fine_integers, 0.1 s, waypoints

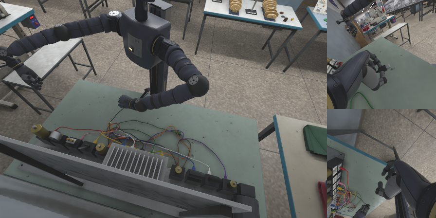R 656 -242 153, -24 91 -34, 9 -33 -94, 10, tips 18 29 107, 18 65 108, 6 43 74, -10 41 66, -22 40 59. L 356 145 52, -16 -32 -93, -28 92 -26, 5, tips 18 -33 106, 18 -60 108, 7 -46 62, -10 -43 56, -22 -42 50. Base. Camera 684 677 862, -46 -34 -82, -65 76 5
65628,-24233,15279,-19048,-2460,1688,1049,1769,2859,10665,1786,6496,10787,604,4318,7424,-1006,4054,6583,-2169,3957,5939,35588,14452,5200,3735,-28765,4402,508,1809,-3251,10641,1807,-5963,10817,661,-4555,6210,-1003,-4348,5555,-2192,-4211,5045,0,0,0

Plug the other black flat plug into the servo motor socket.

65618,-24225,15374,-19081,-2443,1652,1054,1742,2827,10612,1789,6562,10790,593,4355,7389,-1005,4054,6594,-2159,3958,5945,34954,15575,5180,2772,-28786,4054,0,1862,-3974,10324,1999,-4985,10247,664,-4461,6287,-986,-4379,5500,-2137,-4163,5089,-3,2,2
